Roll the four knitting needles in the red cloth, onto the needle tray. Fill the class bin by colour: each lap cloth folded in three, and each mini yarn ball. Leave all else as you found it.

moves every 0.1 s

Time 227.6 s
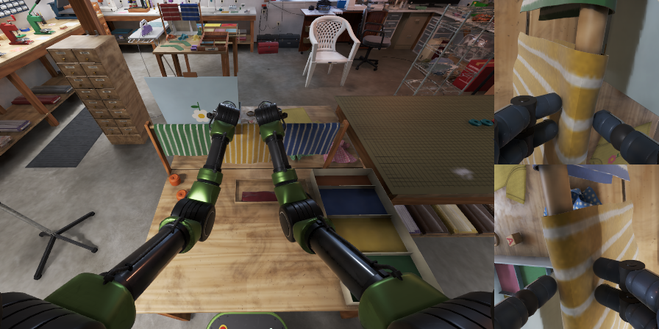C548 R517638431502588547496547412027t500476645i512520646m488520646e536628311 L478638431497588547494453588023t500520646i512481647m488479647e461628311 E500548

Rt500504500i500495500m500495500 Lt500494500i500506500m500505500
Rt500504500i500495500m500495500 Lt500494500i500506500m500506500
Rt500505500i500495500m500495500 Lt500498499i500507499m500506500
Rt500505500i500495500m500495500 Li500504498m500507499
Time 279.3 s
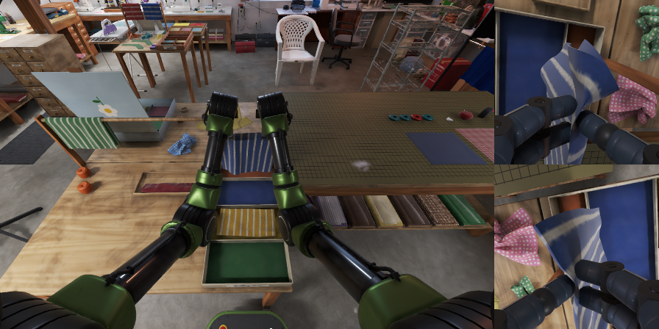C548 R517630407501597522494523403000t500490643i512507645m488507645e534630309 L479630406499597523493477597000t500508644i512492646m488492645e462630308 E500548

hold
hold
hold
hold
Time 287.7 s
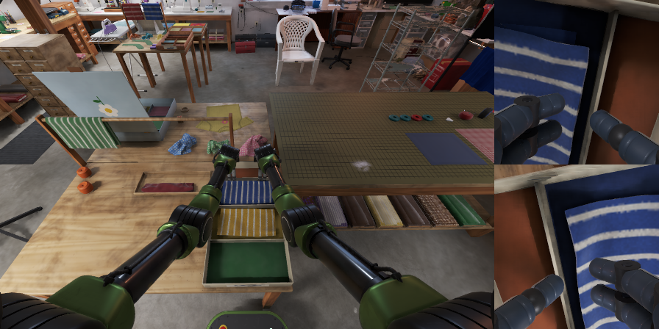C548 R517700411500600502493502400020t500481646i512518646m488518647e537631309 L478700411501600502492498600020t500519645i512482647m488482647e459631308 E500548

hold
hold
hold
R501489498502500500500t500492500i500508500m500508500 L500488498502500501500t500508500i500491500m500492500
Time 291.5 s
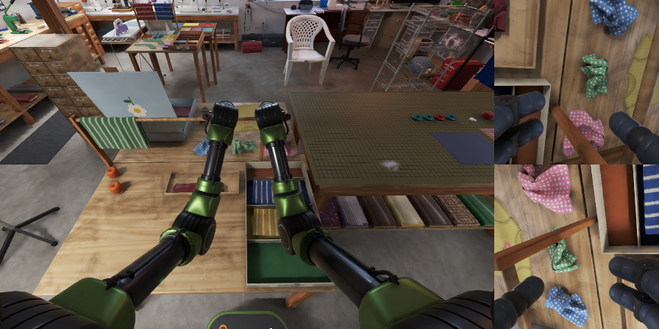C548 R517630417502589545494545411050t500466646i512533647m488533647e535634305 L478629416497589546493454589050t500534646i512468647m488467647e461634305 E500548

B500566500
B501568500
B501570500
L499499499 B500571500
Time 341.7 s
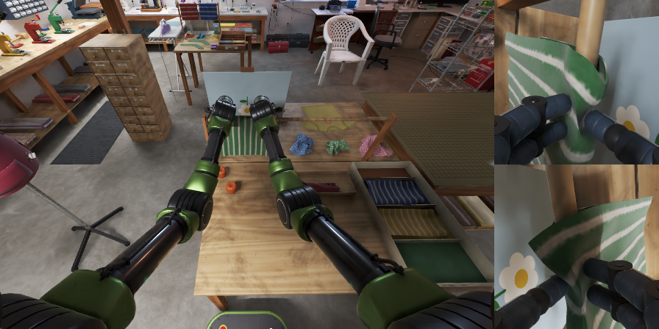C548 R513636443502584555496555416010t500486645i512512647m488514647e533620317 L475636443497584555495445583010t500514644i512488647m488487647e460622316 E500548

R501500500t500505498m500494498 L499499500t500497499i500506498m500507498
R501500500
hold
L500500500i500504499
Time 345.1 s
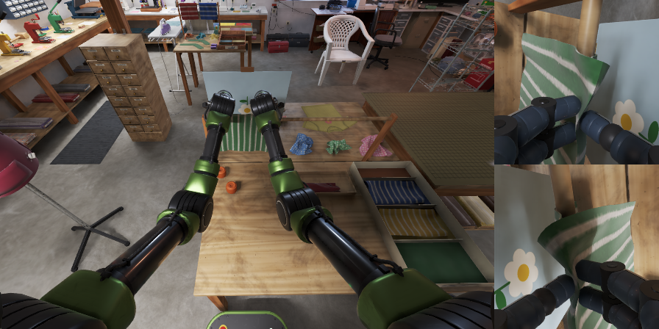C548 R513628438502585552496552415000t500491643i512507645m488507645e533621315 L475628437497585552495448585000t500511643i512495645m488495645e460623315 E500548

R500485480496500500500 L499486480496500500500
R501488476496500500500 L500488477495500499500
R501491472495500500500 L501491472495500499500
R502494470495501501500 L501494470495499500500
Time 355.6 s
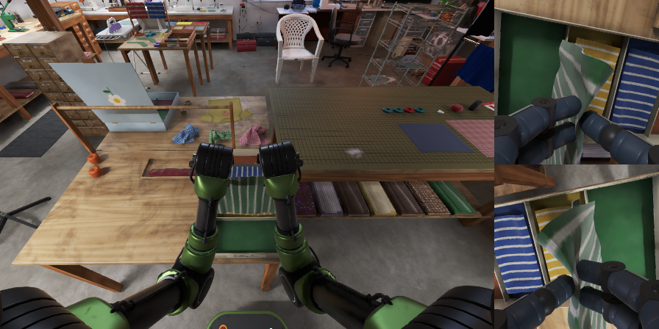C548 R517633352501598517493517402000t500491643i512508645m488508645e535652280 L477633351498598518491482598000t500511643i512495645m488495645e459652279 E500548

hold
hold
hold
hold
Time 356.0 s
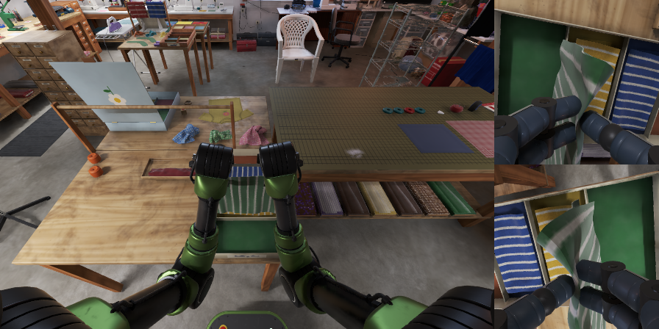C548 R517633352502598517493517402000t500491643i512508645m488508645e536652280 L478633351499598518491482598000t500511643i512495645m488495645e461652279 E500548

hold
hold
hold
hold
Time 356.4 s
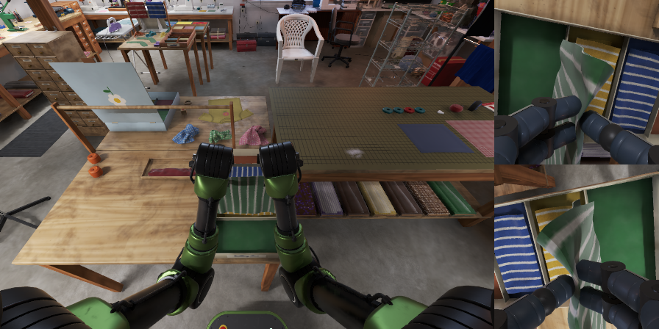C548 R517633352501598517493517402000t500491643i512508645m488508645e536652280 L478633351499598518491482598000t500511643i512495645m488495645e460652279 E500548

hold
R500506497 L500506498
R500514496 L500514497
R499525493 L500525495
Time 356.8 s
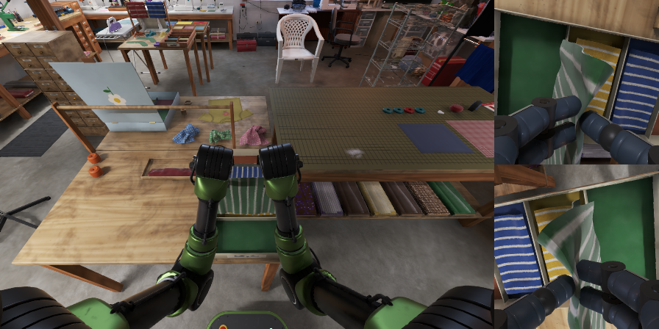C548 R517634351501598517493517402000t500491643i512508645m488508645e536652278 L478635351499598518491482598000t500511643i512495645m488495645e460653277 E500548

R499533492 L500533493
R499538491 L499538492500501500500
R500540491 L499539492
R500537491 L499536492
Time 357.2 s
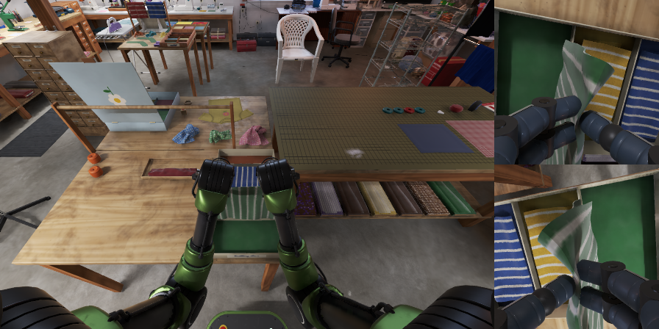C548 R517646349502598517493517402000t500491643i512508645m488508645e541657268 L478647349499598518492482598000t500511643i512495645m488495645e455657268 E500548

R500532492499500501500 L500532493499501500500
R500529492 L500528492
R500527492498500500500 L500527491498501499500
R500525488 L500525487
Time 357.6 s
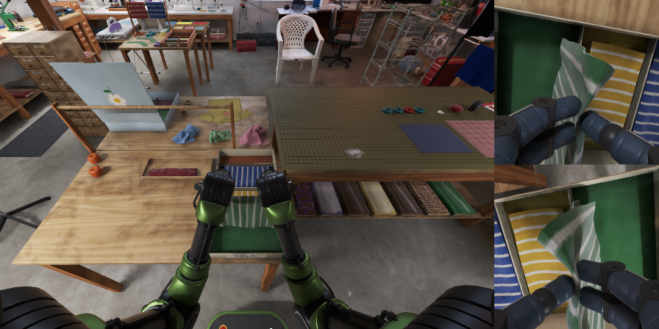C548 R517657347501599516493516402000t500491643i512508645m488508645e545659260 L478657347499599516493484598000t500511643i512495645m488495645e451659260 E500548

R500523483498499500500 L500524483498500499500
R500522479498499501500 L500523479498500500500
R500521477497500501500 L500522478497500500500
R500521477 L500521477
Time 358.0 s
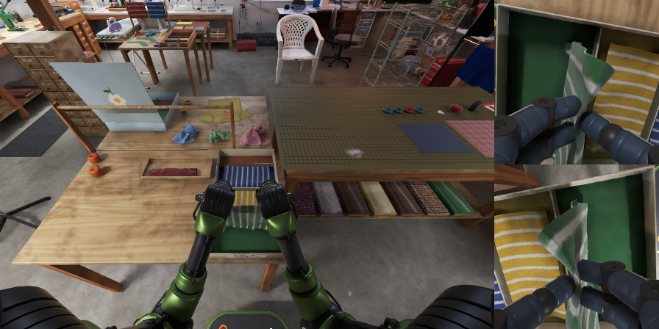C548 R517665341501599513493513401000t500491643i512508645m488508645e548661253 L478665341500599514493486599000t500511643i512495645m488495645e448661252 E500548

R501521477497500500500 L500520477497500500500
R501521477497500500500 L500520477497500500500
R500520477497500500500 L499520477497500500500
R500521477497500500500 L499521477497500500500
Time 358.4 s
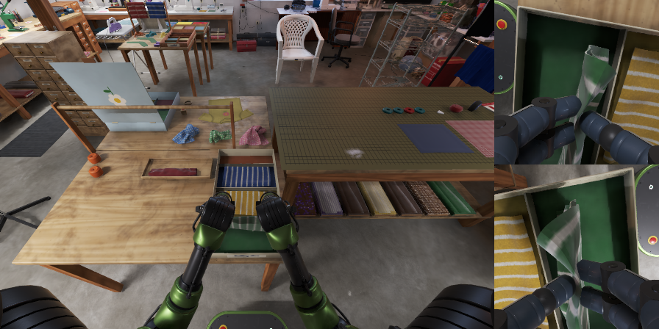C548 R517672334501599510493510401000t500491643i512508645m488508645e552661245 L478672334500599510493490599000t500511643i512495645m488495645e444661244 E500548

R500521477497500500500 L500521477497500500500
R500521477497500500500 L500521477497500499500
R500521477 L500521478
R500521477497500501500 L500521478497500500500
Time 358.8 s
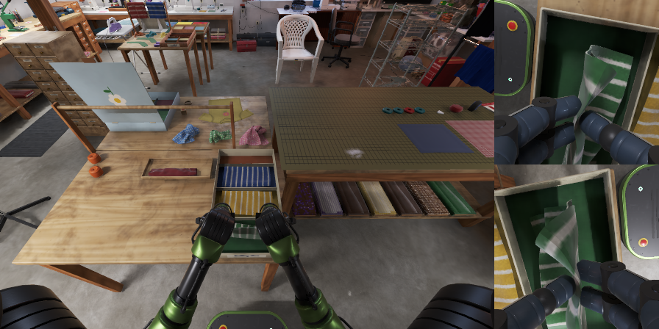C548 R517680326501600507493507400000t500491643i512508645m488508645e556661238 L478680326500600507493493599000t500511643i512495645m488495645e440661237 E500548

R500521478497500501500 L500521478497500500500
R500518481 L500518480
R500514485498500500500 L500514484
R501508490 L500508490499500500500
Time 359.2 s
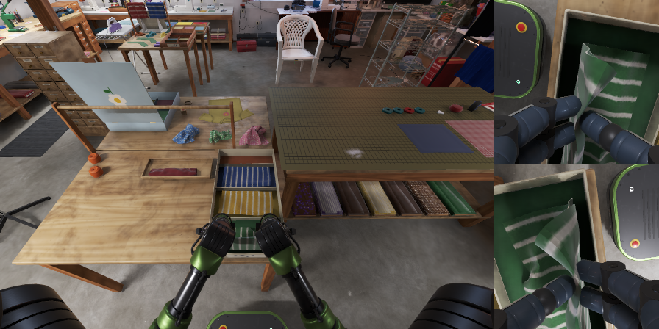C548 R517686320500600504493504400000t500491643i512508645m488508645e560661232 L478686320500600504493496600000t500511643i512495645m488495645e436660231 E500548

hold
hold
hold
hold
hold
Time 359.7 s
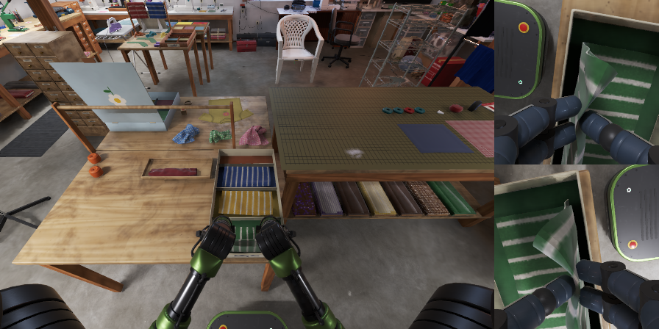C548 R517687319500600503493503400000t500491643i512508645m488508645e561660232 L478687319500600504493496600000t500511643i512495645m488495645e436660230 E500548

hold
R499500500
hold
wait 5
R500500500
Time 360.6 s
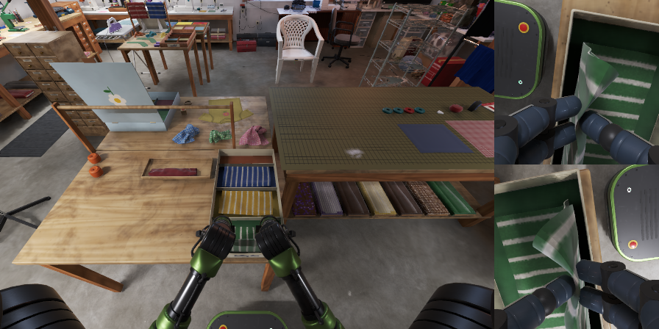C548 R517687319500600503493503400000t500491643i512508645m488508645e561661232 L478687319500600504493496600000t500511643i512495645m488495645e436660230 E500548

R500503503499500500500 L500502503499500500500
R501506506498500500500 L500506507498500500500
R500511512497500500500 L500511512496500499500
R500515517495500500500 L500515516495500499500
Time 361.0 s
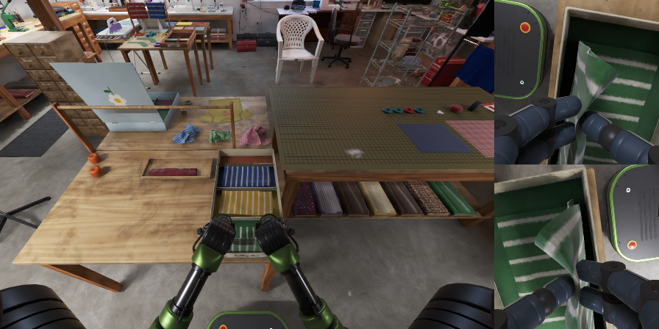C548 R517690322500600501493501400000t500491643i512508645m488508645e560661234 L478690322501600501493499600000t500511643i512495645m488495645e437661232 E500548

R499517519494500501500 L500517519495500499500
R500518521494500501500 L500519520494500500500
R500519520494500501500 L500519521494500500500
R501519520494500500500 L500518521494500500500
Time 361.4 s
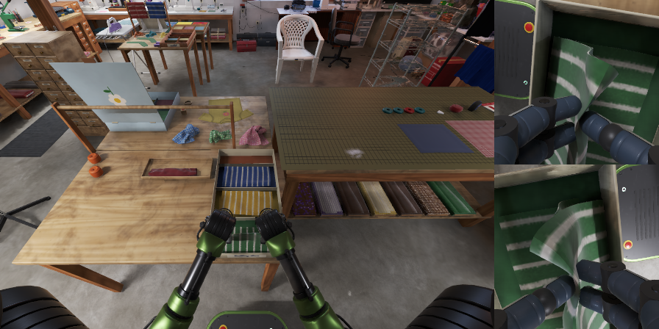C548 R517696328499600493493493401000t500491643i512508645m488508645e555661240 L478696328501600493493507599000t500511643i512495645m488495645e442661238 E500548

R501518520494500500500 L500518521494500499500
R501518520494500500500 L499518520494500499500
R501518520495500501500 L499519521495500499500
R500518520495500501500 L499519521495500500500
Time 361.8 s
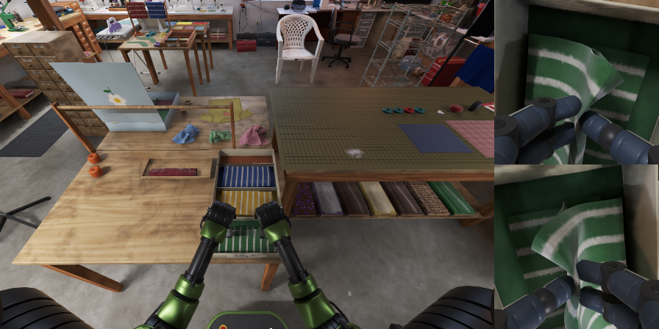C548 R517703335499599486493486401000t500491643i512508645m488508645e551661247 L477703335502599486493514599000t500511643i512495645m488495645e445661246 E500548

R500519521494500501500 L500519521494500500500
R500519521494500500500 L500518520494500500500
R500519521494500500500 L500517521494500500500
R500518520495500500500 L500517520495500499500
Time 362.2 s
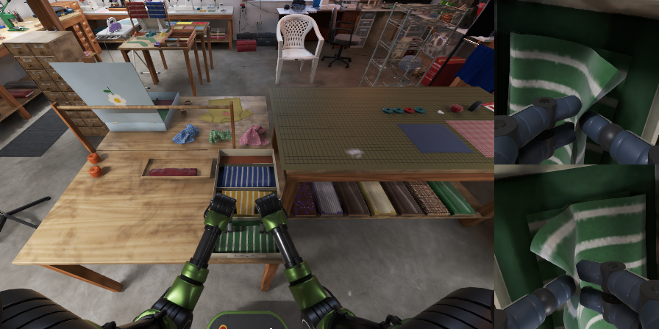C548 R517709342499598478493478403000t500491643i512508645m488508645e548660256 L478709342502598479493521597000t500511643i512495645m488495645e448660255 E500548

R500515517495500501500 L500515517496500499500
R500511513t500502500 L500512513497500499500
R500506507498500500500 L500506507498500500500
L500502503
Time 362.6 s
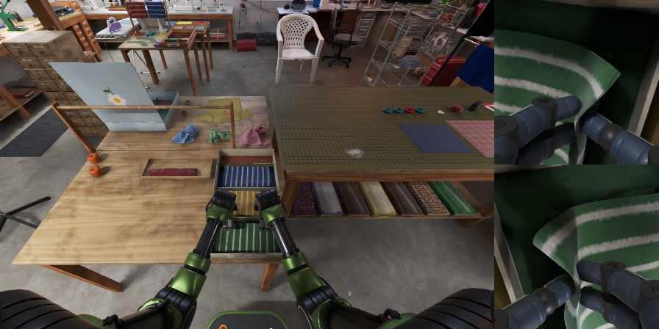C548 R517713346498597474493474404000t500491644i512508645m488508645e546659262 L478713346503597475493525596000t500511643i512495645m488495645e450659261 E500548

Ri500498499
hold
hold
R500500501i500498500m500499500 L500500500t500499500i500501500m500500499
R500499503t500497501i500503501m500503501 L500500502t500503501i500495501m500495501
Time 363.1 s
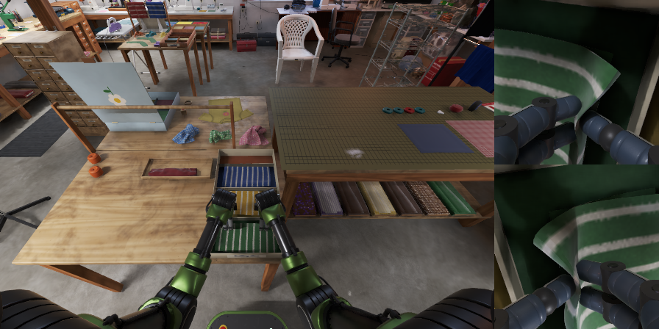C548 R517713347499597474493474404000t500491644i512508645m488508645e546659263 L478713347502597475493525596000t500511643i512495645m488495645e450659262 E500548

R500498504t500492501i500508501m500508501 L500498504t500507502i500489501m500489501
R500496505t500490502i500510501m500510501 L500496505t500508502i500488501m500488501
R500492506 L500492506m500491501
R500488507 L500489507
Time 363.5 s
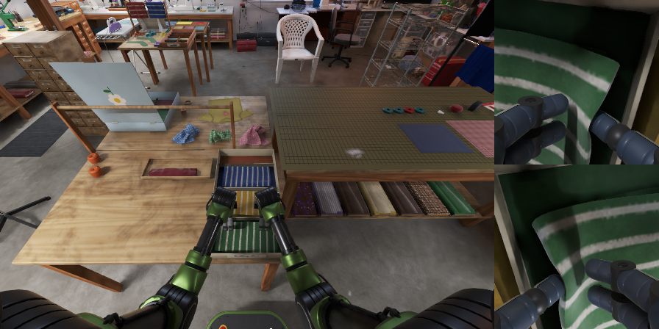C548 R517712349498597474493474404017t500482646i512516646m488516647e546658264 L478712348502597475493525596017t500518645i512484646m488484646e450659263 E500548

R500483507502500500500 L500483507502500500500
R500478506504500500500 L500478506504500500500
R500473505506500500500 L500473505506500500500
R500470504507500500500 L500470503507500501500
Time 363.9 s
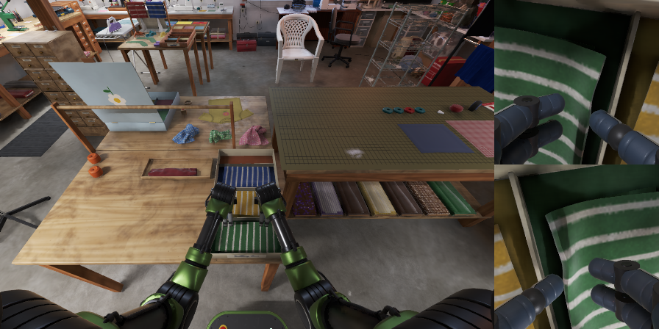C548 R517706351498598478493478403020t500481646i512518647m488518647e545658265 L478706351502598478493522597020t500519645i512482647m488482647e451658264 E500548

R500477502506500500500 L500477502
L500487501503500500500
hold
hold
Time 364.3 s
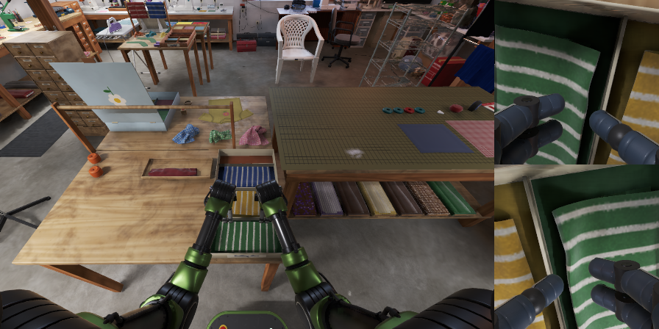C548 R517700352498599483493483402020t500481646i512518647m488518647e546658264 L477700352502599483493517598020t500519645i512482647m488482647e451658264 E500548

hold
hold
R495491500501501501500t500492500i500508500m500508500 L495491502501497500500t500508500i500492500m500492500
R490482501501502502500t500484500i500516500m500516500 L489482505503494499500t500517500i500483500m500483500
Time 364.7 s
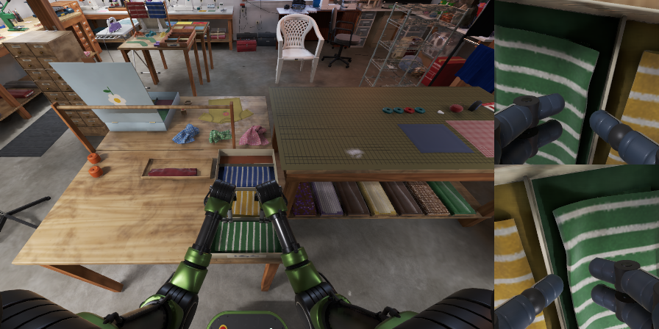C548 R516700352498599483493483402023t500480646i512519647m488519647e545658264 L477700352502599483492517598022t500520646i512481647m488481647e451658264 E500548

R483470503502503504500t500477500i500523500m500523500 L479470510505490497500t500524500i500476500m500476500
R477462505503503506500t500474500i500526500m500526500 L471462513506487496500t500526500i500473500m500474500
R470459506504504507500 L466459517507485495500i500481500
R467460507504504507500t500489499 L464461519507484495500
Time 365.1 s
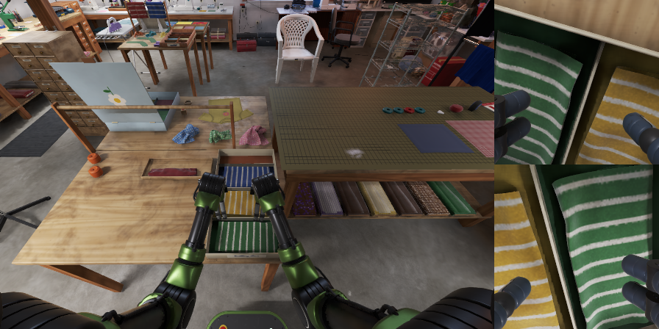C548 R509689354492599487490486401077t500452646i512546647m488546647e543657268 L469688357508599490479511597077t500548646i512454647m488454647e449658265 E500548

R469468506504505507500 L464468519507483494500
R472475506504505508500 L465475518507483494500
R473481505504505508500i500501500 L465481518508482495500
R473484506505505509500 L465485518508482495500
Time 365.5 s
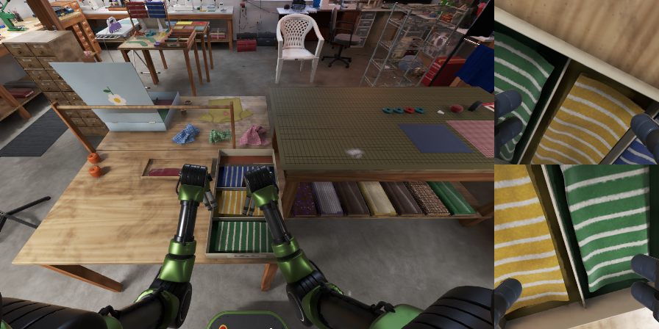C548 R499679356483598492486489402085t500448645i512550647m488550647e540656271 L457679364516599501461506592084t500551646i512450647m488450647e446658268 E500548

R471487506505505509500 L464488519508482495500
R470489506505505508500 L463489519508482495500
R469489506504505508500 L463489519508482495500
R469489506504505508500 L463489519508482494500
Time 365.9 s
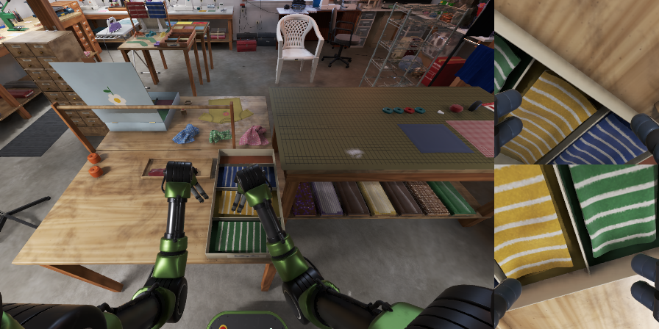C548 R489675359473596498481493402085t500448645i512550647m488550647e538655272 L445675371521597514443501582084t500551646i512450647m488450647e443657270 E500548

R470488506505505509500 L463488519508482494500
R470489507505505509500 L464488519508482494500
R470489507505505508500 L464488519508482495500
R469489507505505508500 L464489519508482495500
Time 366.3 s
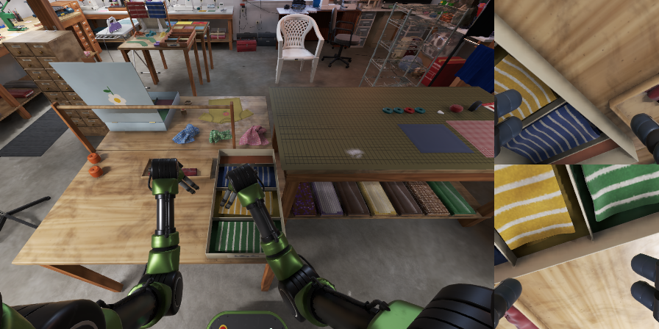C548 R478672362464593505475496403085t500448645i512550647m488550647e535654274 L432672378524593527427499568084t500551646i512450647m488450647e440656273 E500548

R469489506505505508500 L464489519508482495500
R470489505505505509500 L464489519508482495500
R470489505504505509500 L465489519508482495500
R471488506504505508500 L465489518508483495500
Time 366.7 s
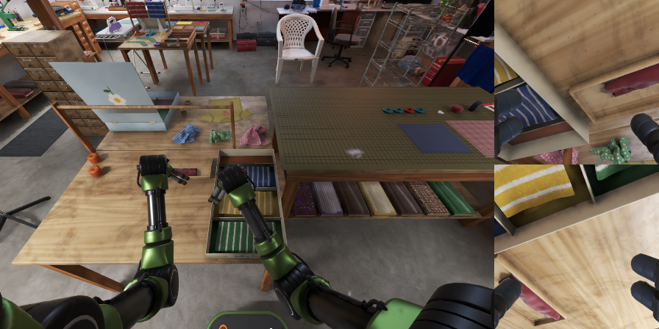C548 R467668364456589512470498405085t500448645i512550647m488550647e532653274 L420668385522589540414499551084t500551646i512450647m488450647e437655276 E500548

R475490505504504507500 L470491515507485496500
R481492504503503505500 L477493512506488497500
R489495501502502504500 L486495507
L494496503502497499500
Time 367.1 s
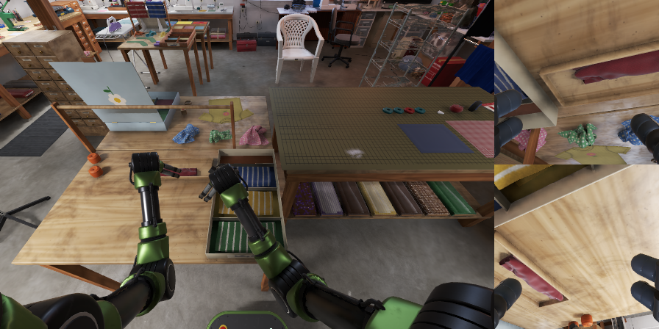C548 R460665366451585517466500406085t500448645i512550647m488550647e529652275 L411666390519585549407499538084t500551646i512450647m488450647e435653278 E500548

hold
R501499499
hold
hold
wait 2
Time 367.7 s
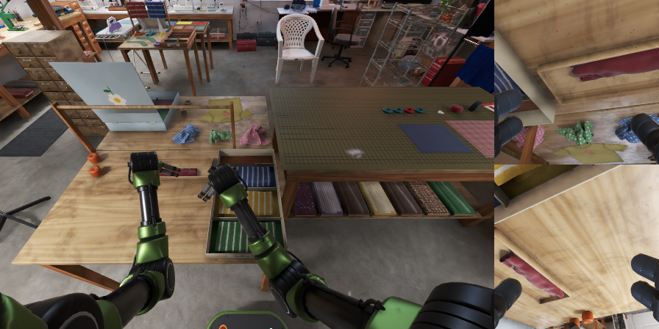C548 R459665366450585518466500406085t500448645i512550647m488550647e529652275 L410665390520584550407500537084t500551646i512450647m488450647e435653279 E500548

R502499499 L502499499
hold
hold
L502499499
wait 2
B500501500
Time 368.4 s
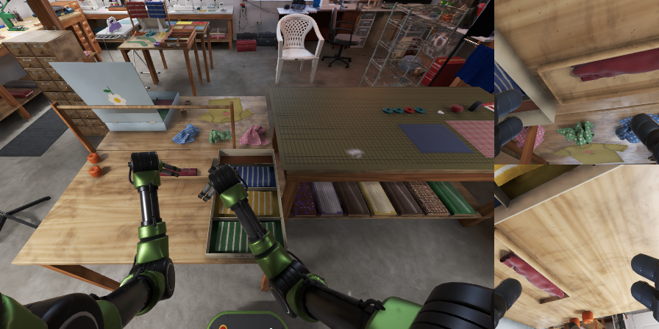C548 R459665366450585518466500406085t500448645i512550647m488550647e529652275 L411666390520584550407500537084t500551646i512450647m488450647e435653279 E500548

B502506500
B504512500
R499500500 B507519500
B509525500
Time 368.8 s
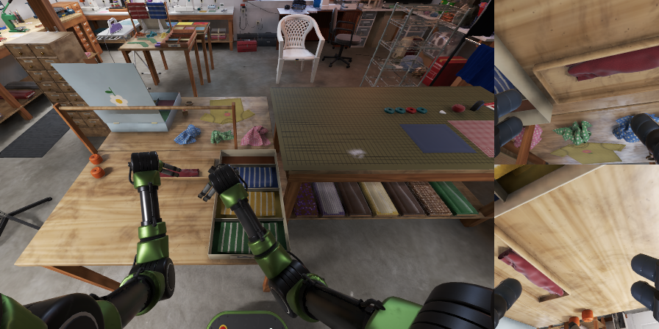C548 R459665366450585518466500406085t500448645i512550647m488550647e528652276 L410665391519584550407499537084t500551646i512450647m488450647e433653279 E500548

B511531500
B512536500
B514541500
B516546500
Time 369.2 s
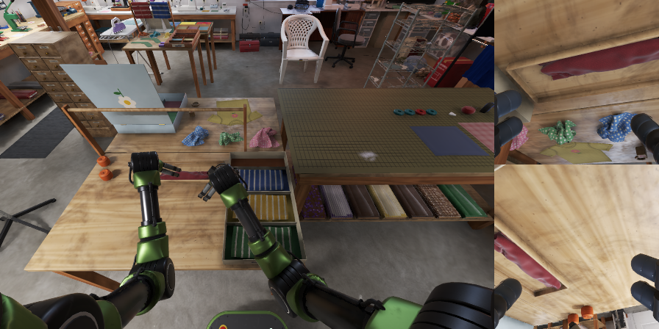C548 R459665366450585518466500406085t500448645i512550647m488550647e529652275 L411665390520584550407499537084t500551646i512450647m488450647e434653279 E500548

B518551500
B519555500
B520558500
B521561501
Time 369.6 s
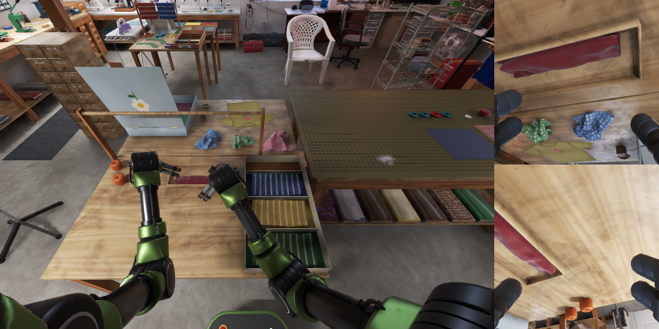C548 R459665366450585518466500406085t500448645i512550647m488550647e529652275 L411666390520584550407500537084t500551646i512450647m488450647e434653279 E500548

B522563501
B523565500
B523566500
B523566500
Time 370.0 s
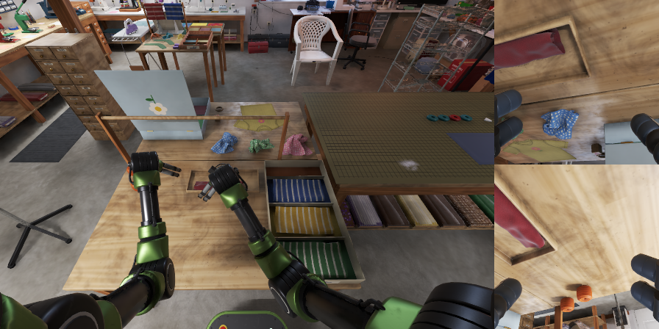C548 R459665366450585518466500406085t500448645i512550647m488550647e529652275 L411665390520584550407500537084t500551646i512450647m488450647e435653279 E500548

B523566500
B523565500
B522564500
B521562500
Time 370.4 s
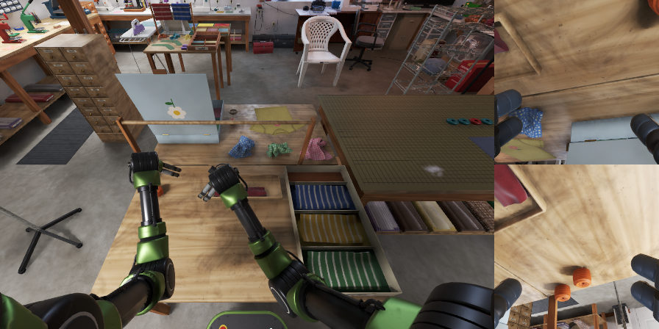C548 R460665366450585518466500406085t500448645i512550647m488550647e529652275 L411666390520584550407500537084t500551646i512450647m488450647e435653279 E500548

B520559500
B519556501
B518552501
B517547500
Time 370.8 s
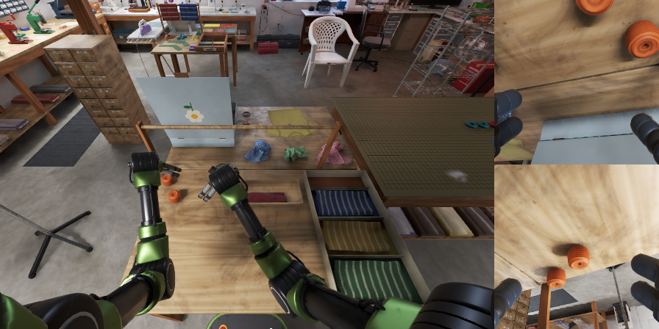C548 R460665366450585518466500406085t500448645i512550647m488550647e530652275 L411666390520584550407500537084t500551646i512450647m488450647e435653279 E500548

B515543500
B513538500
B511532500
B509526500
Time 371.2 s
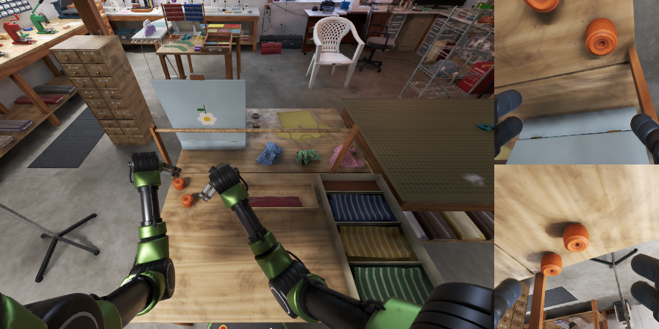C548 R460665366450585518466500406085t500448645i512550647m488550647e530652275 L411666390520584550407500537084t500551646i512450647m488450647e436653278 E500548

B507521500
B505514500
B503508500
hold
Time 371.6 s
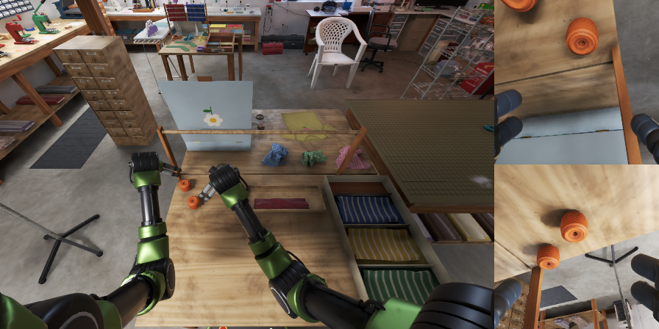C548 R460665366450585518466500406085t500448645i512550647m488550647e530652275 L412666390520584550407500537084t500551646i512450647m488450647e436653278 E500548

hold
hold
hold
hold
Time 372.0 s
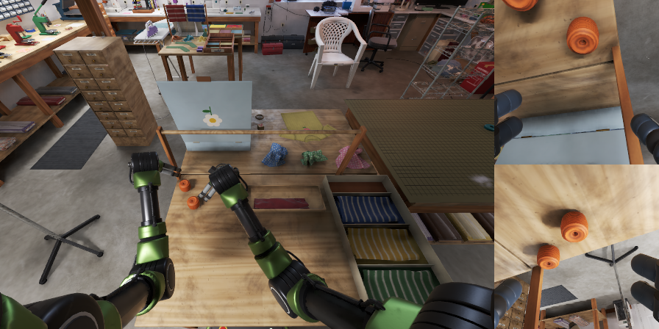C548 R459665366450585518466500406085t500448645i512550647m488550647e529652275 L411665390520584550407500537084t500551646i512450647m488450647e434653279 E500548

hold
R501503499e500503501 L501503499e500503501
R502510499e500510501 L502509499e500510501
R502519499e500519501 L502518498e500518501
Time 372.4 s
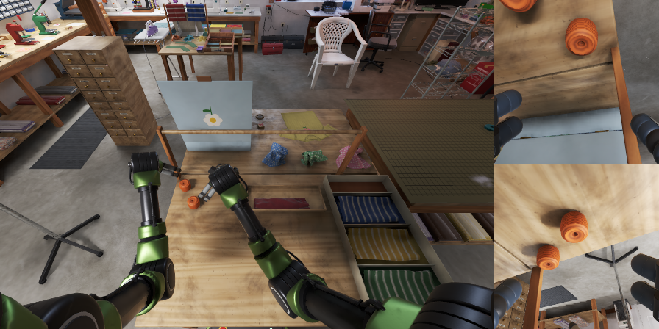C548 R460666366450585518466500406085t500448645i512550647m488550647e529652275 L411666390520584550407500537084t500551646i512450647m488450647e435653279 E500548

R501527499e500525500 L501527499e500525500
R501532499e501528499 L501532499e500528499
R501530499e501528500 L501530499e500528500
R501528499e500527500 L501528499e500527500
